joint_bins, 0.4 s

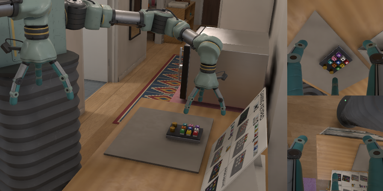R joints 109 39 -89 130 -106 111 146, 353 -144 320, 0 0 -100, 0 100 0, 142, tips 0 -82 147, 71 41 147, -71 41 147. L joints 77 65 -87 81 -123 96 -3, 492 488 117, 0 -1 -100, 98 18 -1, 142, tips 0 82 146, 71 -41 147, -71 -41 147. Torso joints 502. Base. Camera 1136 -648 690, -59 71 -38, 76 65 4

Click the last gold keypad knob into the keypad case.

128 128 128 128 128 128 128 255 128 128 128 128 128 128 128 128 128 129 126 129 117 127 131 137 255 128 128 128 128 128 128 128 128 128 128 128 128 128
